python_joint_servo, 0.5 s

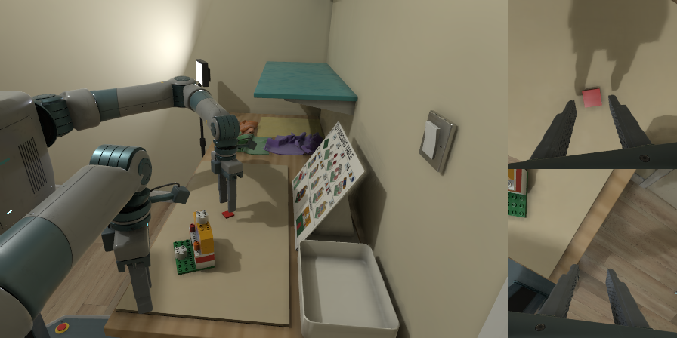R joints 93 49 -83 130 -82 96 -118, 463 -219 917, 0 0 -100, 32 -95 0, 44. L joints 94 44 -99 108 -90 83 -85, 582 229 835, 0 0 -100, 51 -86 0, 52. Torso joints 603. Base. Camera 658 -642 1384, 1 90 -44, 100 0 2
right.servo_j([1.622, 0.863, -1.444, 2.261, -1.439, 1.676, -2.056])
right.gripper.move(0.044)
left.servo_j([1.635, 0.772, -1.723, 1.888, -1.564, 1.448, -1.491])
left.gripper.move(0.052)
torso.move(0.603)
base.move(0.000, 0.000, 0.000)

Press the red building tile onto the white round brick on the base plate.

left.servo_j([1.593, 0.768, -1.737, 1.878, -1.605, 1.416, -1.492])
